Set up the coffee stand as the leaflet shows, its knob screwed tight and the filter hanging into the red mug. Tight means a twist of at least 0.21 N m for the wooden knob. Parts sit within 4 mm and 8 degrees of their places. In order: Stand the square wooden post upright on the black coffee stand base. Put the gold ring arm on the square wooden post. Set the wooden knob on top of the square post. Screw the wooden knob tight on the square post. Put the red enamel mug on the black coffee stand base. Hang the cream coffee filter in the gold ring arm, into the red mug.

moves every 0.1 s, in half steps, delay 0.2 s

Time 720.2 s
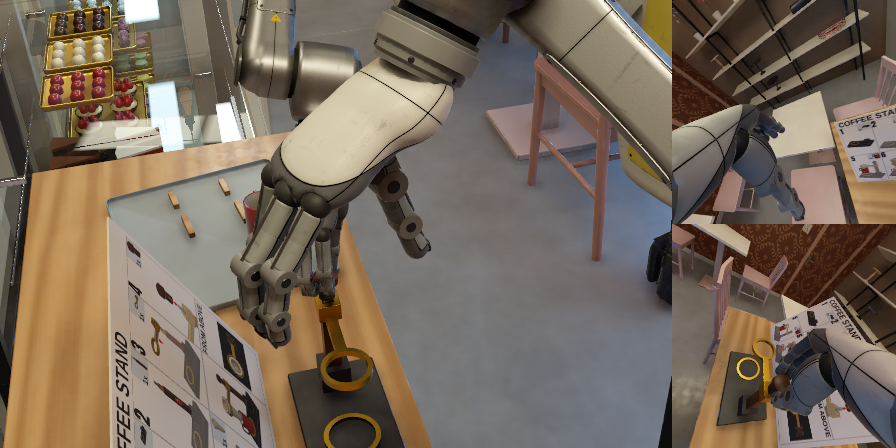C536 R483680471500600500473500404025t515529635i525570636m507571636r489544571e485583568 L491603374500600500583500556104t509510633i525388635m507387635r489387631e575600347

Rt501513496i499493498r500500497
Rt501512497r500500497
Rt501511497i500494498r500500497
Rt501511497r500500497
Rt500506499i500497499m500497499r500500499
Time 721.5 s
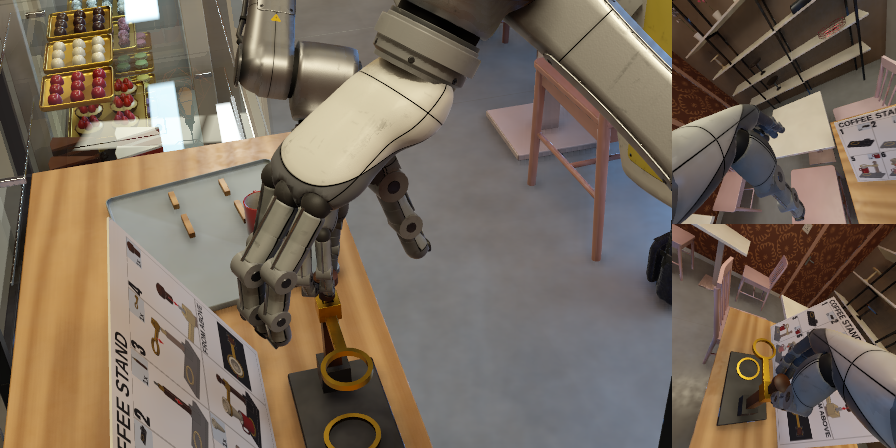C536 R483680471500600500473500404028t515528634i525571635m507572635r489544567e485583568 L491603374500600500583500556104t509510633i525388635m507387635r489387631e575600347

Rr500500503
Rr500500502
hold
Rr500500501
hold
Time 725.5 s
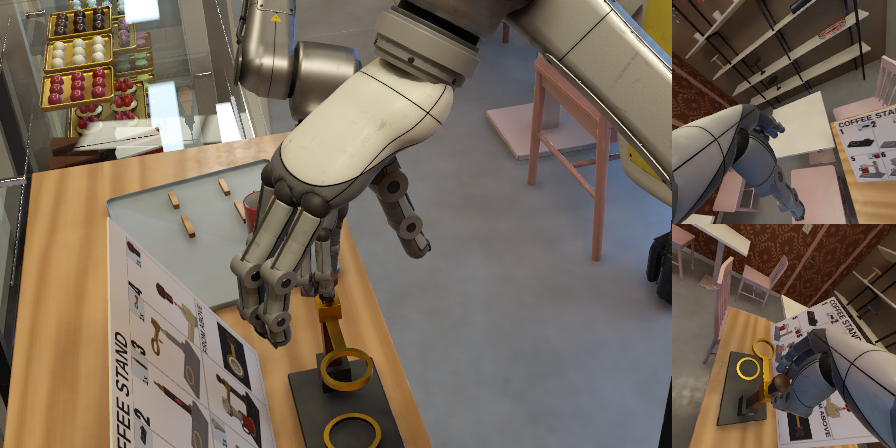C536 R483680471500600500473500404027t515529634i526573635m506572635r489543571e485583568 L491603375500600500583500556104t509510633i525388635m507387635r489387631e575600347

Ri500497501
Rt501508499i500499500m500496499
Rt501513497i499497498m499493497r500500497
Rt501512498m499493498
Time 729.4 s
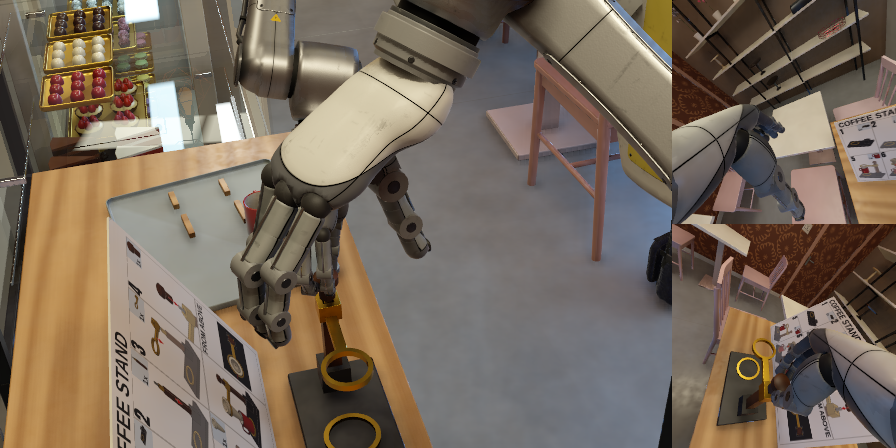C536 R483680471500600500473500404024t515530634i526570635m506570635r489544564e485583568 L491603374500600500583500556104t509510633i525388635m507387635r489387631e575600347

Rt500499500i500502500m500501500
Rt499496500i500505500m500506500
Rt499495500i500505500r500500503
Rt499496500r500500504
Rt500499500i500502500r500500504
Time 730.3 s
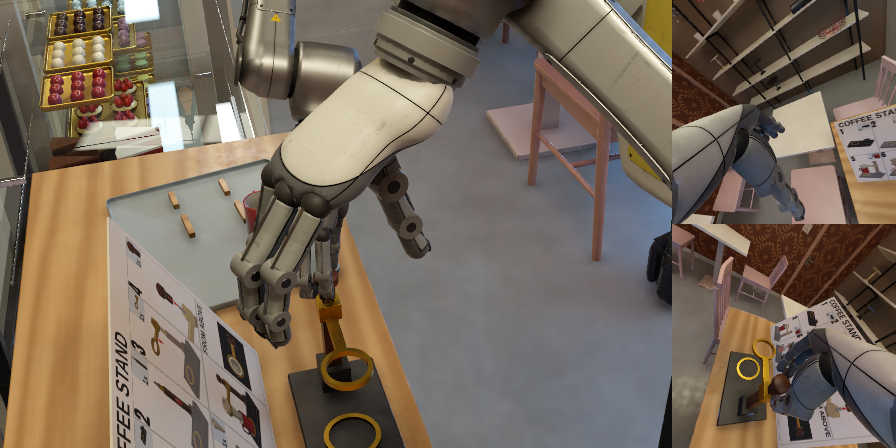C536 R483680471500600500473500404036t514525634i526576635m507576635r489543571e485583568 L491603375500600500583500556104t509510633i525388635m507387635r489387631e575600347

Rt500502501i500497501m500496500
Rt501504501i500496500m500495500
Ri500495500m500495500
Rt501505500i500494500m500495500
Rt500503499i500498499m500498499
Rt501512497i499495499m499495498r500500498
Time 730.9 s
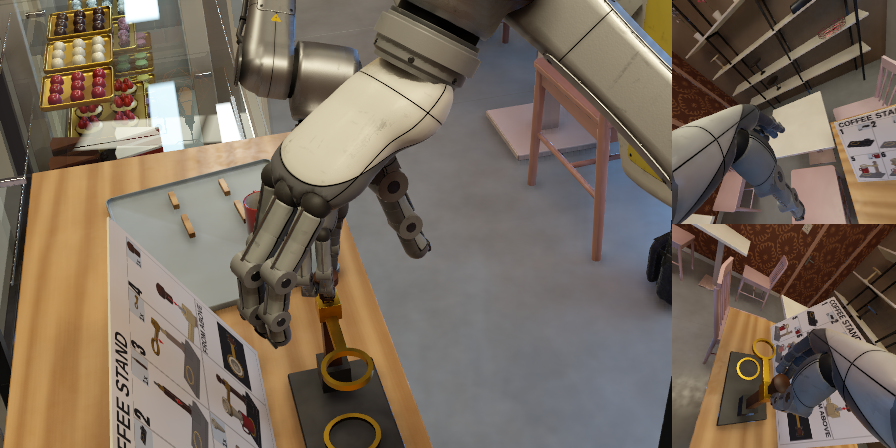C536 R483680471500600500473500404028t515528635i526572635m507571636r489543571e485583568 L491603375500600500583500556104t509510633i525388635m507387635r489387631e575600347

Rt502519494i499493497m499492496r500500497
Rt502520494i499491497m499491496r500500497
Rt501516496i499493498m500492497r500500497
Rt501514496m500493498r500500497
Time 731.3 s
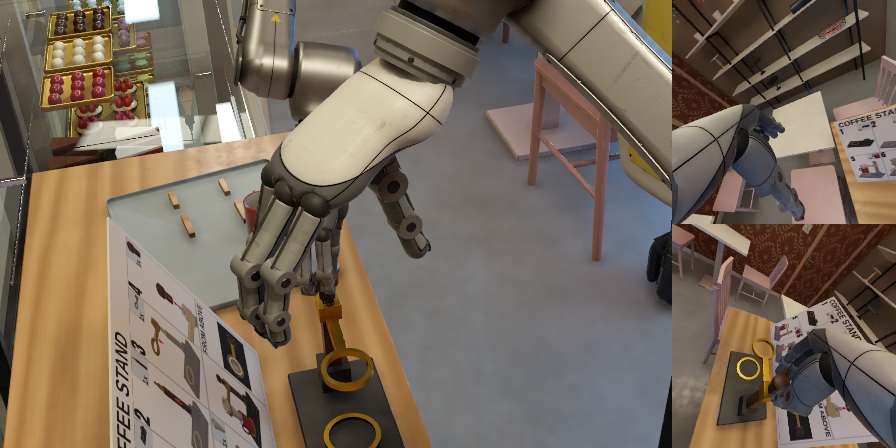C536 R483680471500600500473500404022t515531634i526569635m506570635r489543569e485583568 L491603375500600500583500556104t509510633i525388635m507387635r489387631e575600347

Rt501515496r500500497
Rt500514496r500500497
Rt500513497i499494499m500494498r500501497
Rt500507498i499497499m500497499r500500499
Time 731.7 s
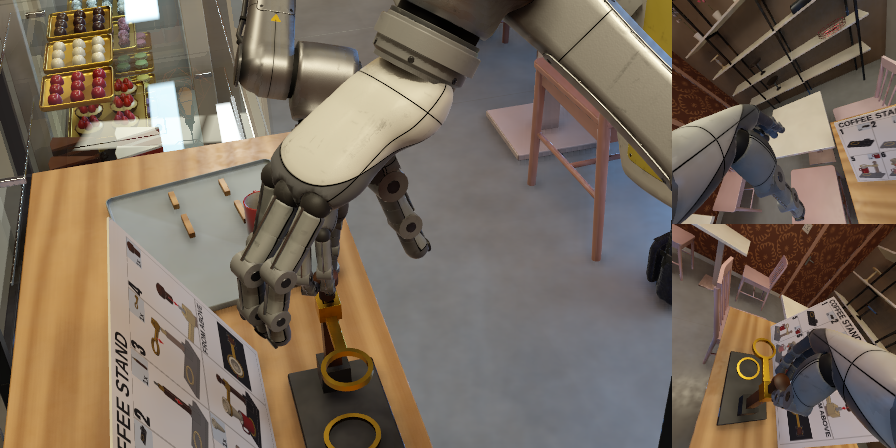C536 R483680471500600500473500404022t515531634i526569635m506569635r489543565e485583568 L491603375500600500583500556104t509510633i525388635m507387635r489387631e575600347

Rt500501500i500500499m500499500r500500502
Rt500499500i500501500m500501500
Ri500501500
Rm500501500
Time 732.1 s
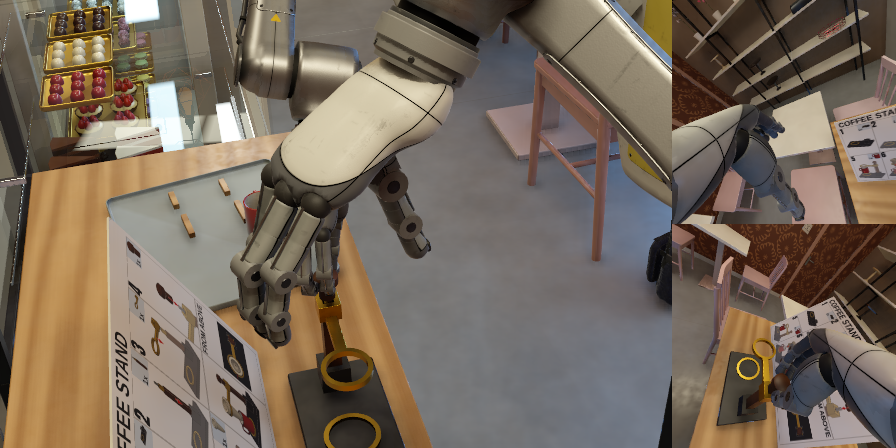C536 R483680471500600500473500404025t515529634i526570635m506570635r489544566e485583568 L491603374500600500583500556104t509510633i525388635m507387635r489387631e575600347

Rt500499500i500501500m500502500
Rt499496500i500505500m500505500
Rt499496499i500504500
Ri500503500r500500501
Rt500499500i500502500r500500503
Rm500501500r500500504
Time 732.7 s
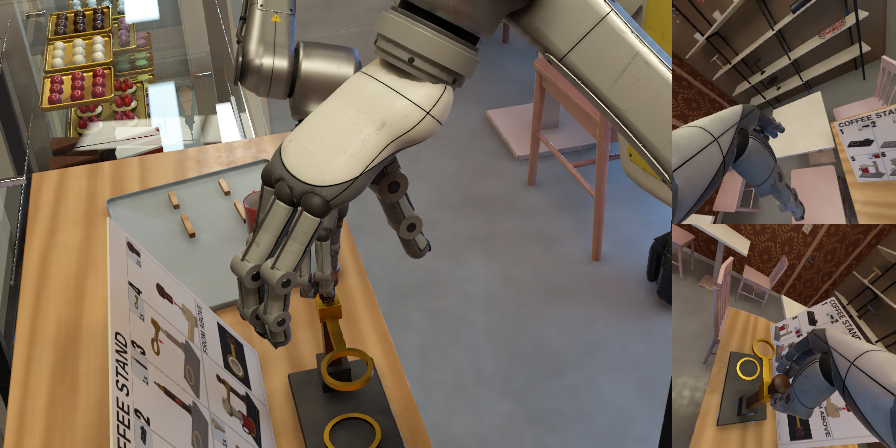C536 R483680471500600500473500404033t514525634i526574635m506575635r489544566e485583568 L491603374500600500583500556104t509510633i525388635m507387635r489387631e575600347

hold
Rr500500502
hold
Rt500503500i500498500m500497500r500500501
Rt501505500i500497500m500495500
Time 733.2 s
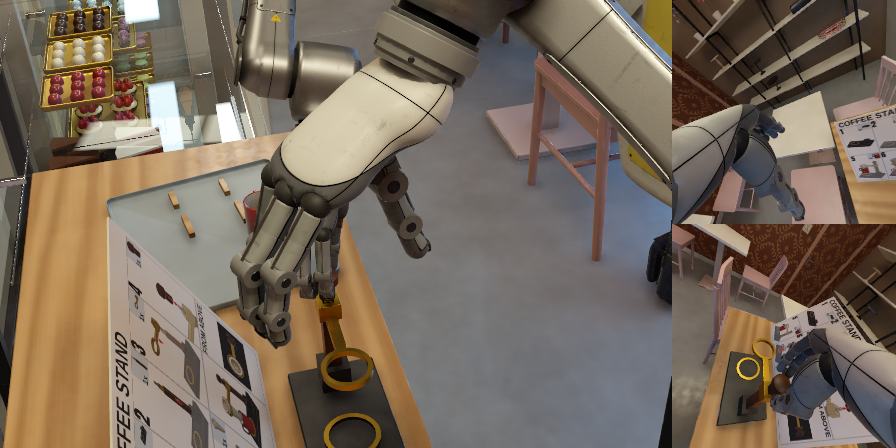C536 R483680471500600500473500404035t514525634i526576635m506576635r489543570e485583568 L491603375500600500583500556104t509510633i525388635m507387635r489387631e575600347

hold
Rt501504500i500497500m500495500
Rt500499500i500497500
Ri500497500
Rt499500500i500499501m500499500
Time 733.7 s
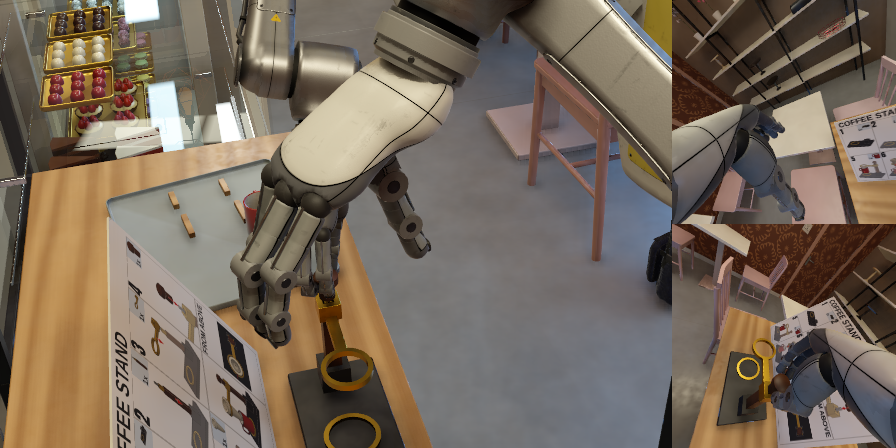C536 R483680471500600500473500404026t515529634i526572635m506571635r489544571e485583568 L491603375500600500583500556104t509510633i525388635m507387635r489387631e575600347

Rt501508499i500499500m500497499r500500499
Rt501512497i499497499m500495498r500500497
Rt501511498
Rt501512497i499496499m500493497r500500497
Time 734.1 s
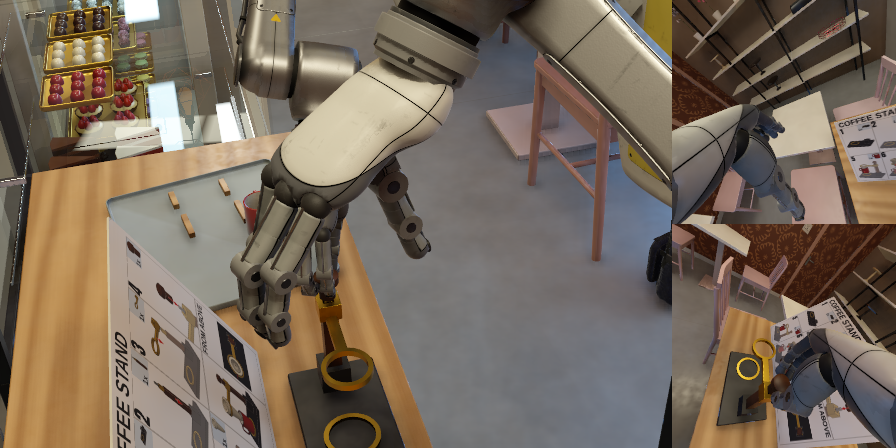C536 R483680471500600500473500404024t515530634i526570635m506570635r489544571e485583568 L491603374500600500583500556104t509510633i525388635m507387635r489387631e575600347

Rt500505499i500498500m500496499r500500499
Rt500499500i501500500m500500501r500500502
Ri500501500m500501500
Rt500499500m500501500
Rt500499500i500502500m500502500
Rt500499500i500502500m500502500
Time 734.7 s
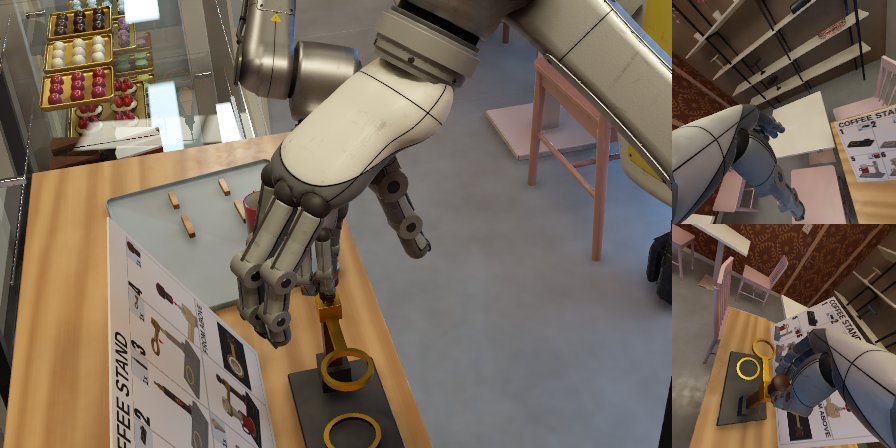C536 R483680471500600500473500404027t515528634i526571635m507571636r489544570e485583568 L491603374500600500583500556104t509510633i525388635m507387635r489387631e575600347

Rt499496500i500504500m500504500
hold
Rt500498500i500503500m500504500
Rr500500501
hold
Ri500501500r500500501
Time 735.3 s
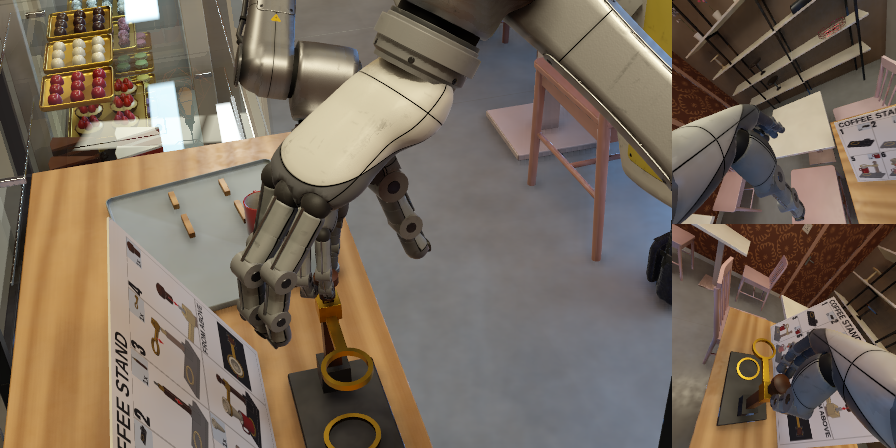C536 R483680471500600500473500404034t514525634i525575635m507576636r489544570e485583568 L491603374500600500583500556104t509510633i525388635m507387635r489387631e575600347

Rt500499500
hold
Rt501504500i500497500m500496499
Ri500496500m500494499
Rm500495500
Rt501504500i500496500m500496500
Ri500496500m500497500
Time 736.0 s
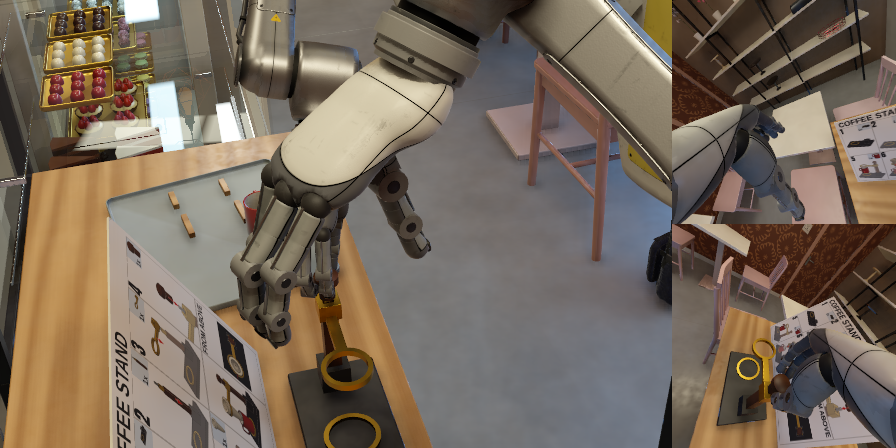C536 R483680471500600500473500404028t515528634i525573635m507572635r489544571e485583568 L491603375500600500583500556104t509510633i525388635m507387635r489387631e575600347

Rt500501500i500501500m500499500
Rt500508498i500498499m500496498r500500499
Rt501516495i499495498m500493497r500500497
Rt502520494i499492498m500491496
Rt501520494m500491496r500500497
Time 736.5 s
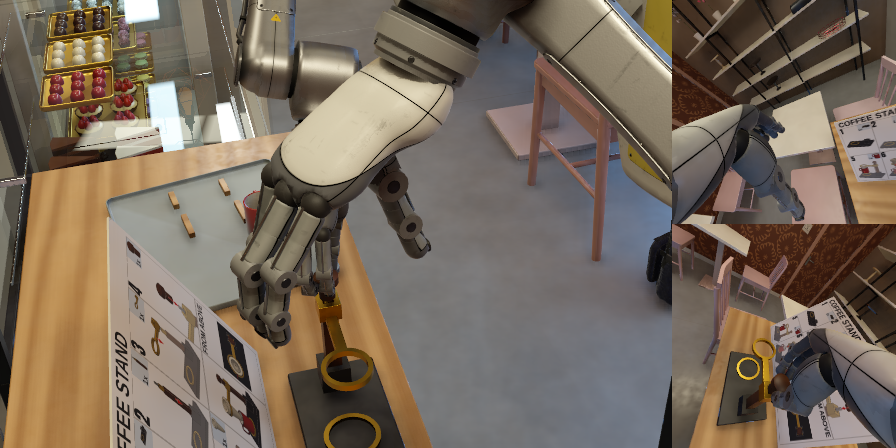C536 R483680471500600500473500404024t515530634i526571635m507570635r489544570e485583568 L491603375500600500583500556104t509510633i525388635m507387635r489387631e575600347

Rt501520494i499491498m500489496r500500497
Rt501521494r500500497
Rt501521493r500500497
Rt501520494r500501497
Rt501519494i499493498m499490497r500501497
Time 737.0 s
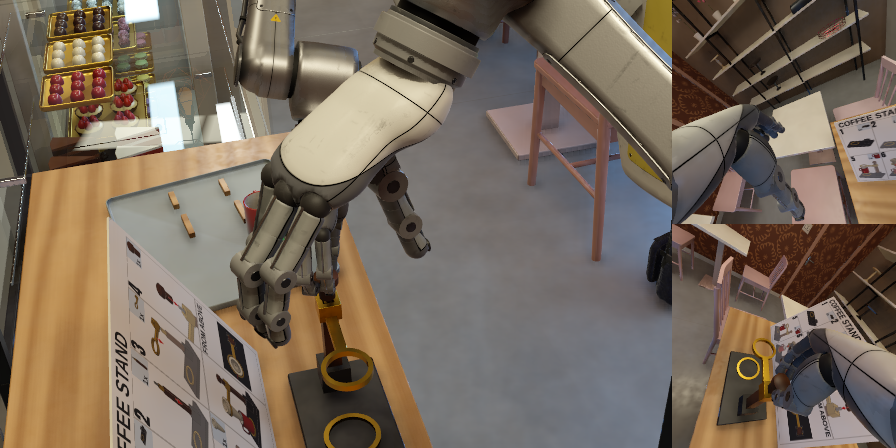C536 R483680471500600500473500404022t515532634i526569635m507569635r489544565e485583568 L491603375500600500583500556104t509510633i525388635m507387635r489387631e575600347

Rt501510497i499496499m500495498r500500499
Rt500501500i499500500m501500500r500499502
Rt500499500i500501500m500501500
hold
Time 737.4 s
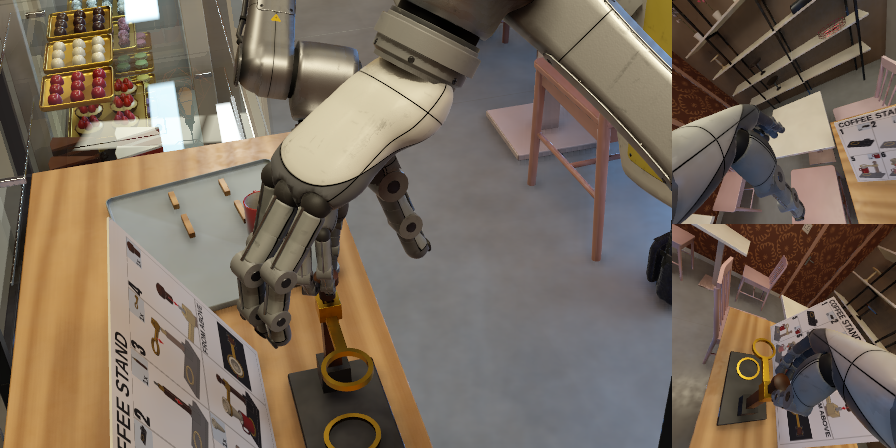C536 R483680471500600500473500404023t515530634i525569635m507570635r489544563e485583568 L491603374500600500583500556104t509510633i525388635m507387635r489387631e575600347

Rt500500499i500501500m500501500
Ri500502500m500501500
Rt499496500i500505500m500505500
Ri500503500
hold
Ri500501500r500500503
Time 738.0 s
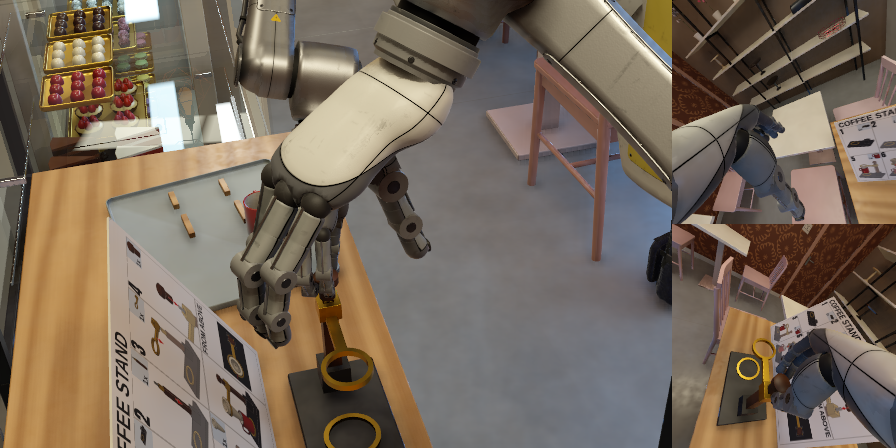C536 R483680471500600500473500404030t515527634i526574635m507574635r489543565e485583568 L491603374500600500583500556104t509510633i525388635m507387635r489387631e575600347

Ri500502500m500501500r500500505
Rr500500505
hold
Rr500500502
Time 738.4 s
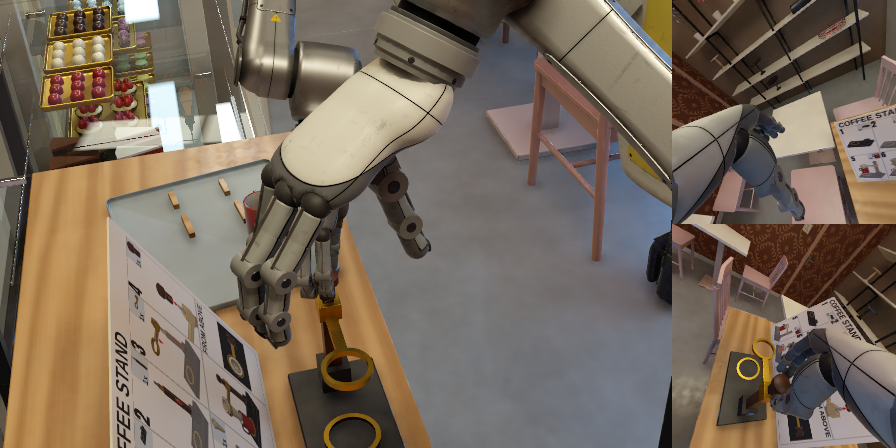C536 R483680471500600500473500404035t514525634i526576635m507576635r489543569e485583568 L491603374500600500583500556104t509510633i525388635m507387635r489387631e575600347

Rt501503500i500498500m500496500
Rt501505500i500497500m500495500
Rm500495500
Rt501504500i500497500m500495500
Rt500499500i500497501m500497500
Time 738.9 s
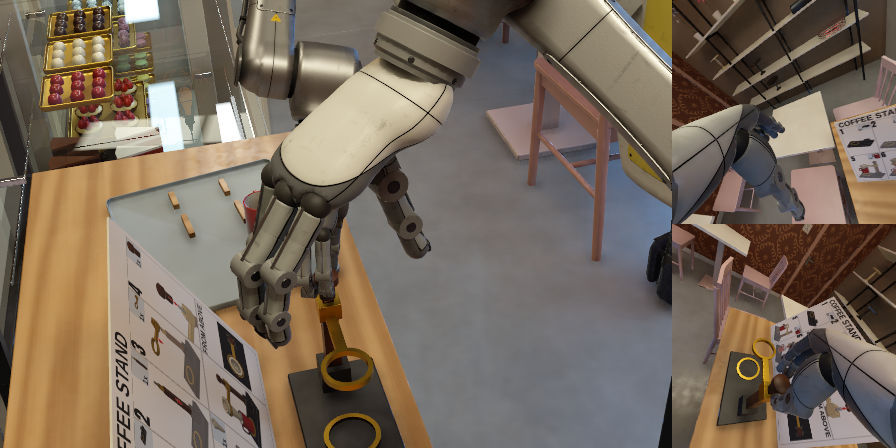C536 R483680471500600500473500404031t515527634i526574635m507573635r489543571e485583568 L491603374500600500583500556104t509510633i525388635m507387635r489387631e575600347

Ri500497501m500499500
Rt500501500i500501500m500499499
Rt501509498i500499499m500496498r500500499
Rt501512498i499497499m500494498r500500497
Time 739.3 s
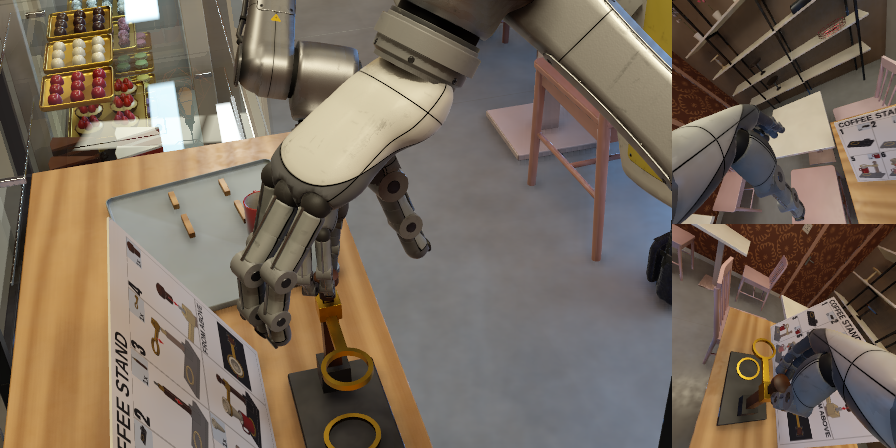C536 R483680471500600500473500404027t515528634i526571635m507570635r489543571e485583568 L491603374500600500583500556104t509510633i525388635m507387635r489387631e575600347

Rt501511497
Rt500510498m499493498r500500497
Rt500505499i500499499m500497499r500500499
Rt500499500i501500500m500500499r500500502
Ri500501500m500501500
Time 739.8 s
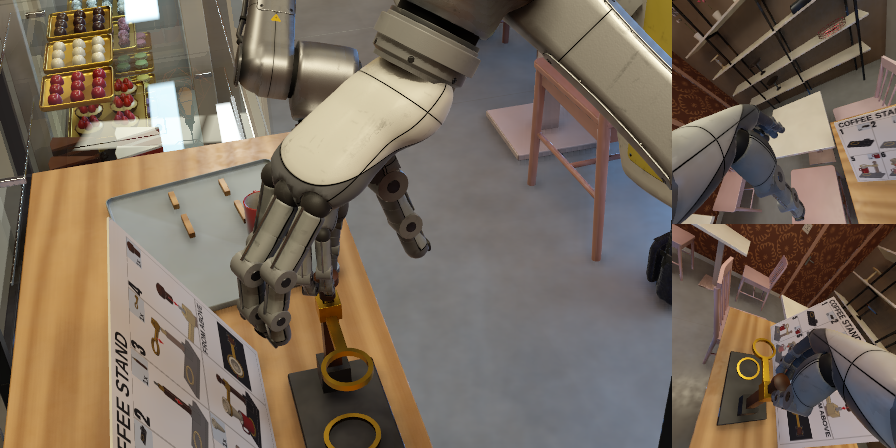C536 R483680471500600500473500404023t515530634i525570635m507570635r489543568e485583568 L491603375500600500583500556104t509510633i525388635m507387635r489387631e575600347

Rt500499500i500501500m500501500
Rt500499500i500502500m500501500
Rt500499500i500502500m500502500
Rt499497500i500504500m500504500
hold
Rm500504500
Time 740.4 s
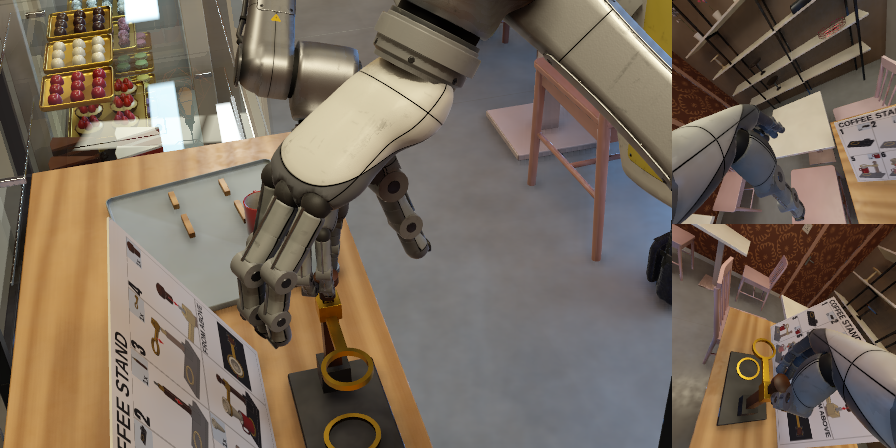C536 R483680471500600500473500404029t515528634i525573635m507573635r489543570e485583568 L491603374500600500583500556104t509510633i525388635m507387635r489387631e575600347

Ri500501500r500500501
Ri500501500
Rt500499500
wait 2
Rt501504500i500498500m500497500
Rt501505500i500497500m500495500
Ri500497500
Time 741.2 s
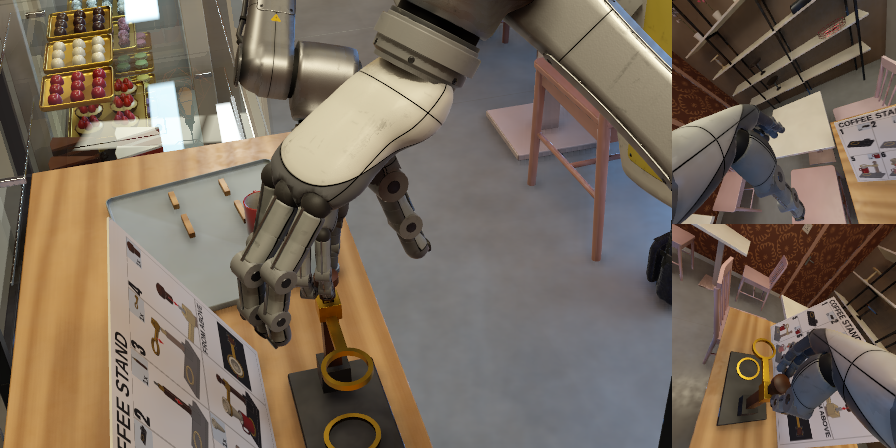C536 R483680471500600500473500404035t514525634i525576635m507577635r489543571e485583568 L491603374500600500583500556104t509510633i525388635m507387635r489387631e575600347

Rt501504500i500497500m500495500
Rt500499500i500497500m500496500
Ri500497500
Rt500501500i500501501m500499500
